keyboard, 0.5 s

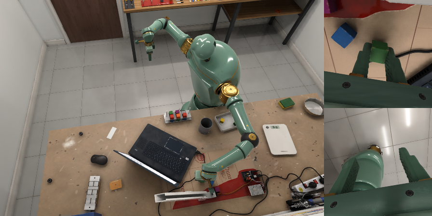R -98 1124 1184, 0 100 0, -17 0 99, 68. L 243 1242 267, 0 100 0, -100 0 3, 24. Base. Camera 2036, 0 85 53, 100 0 0

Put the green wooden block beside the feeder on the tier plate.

L> r39 s1 x10
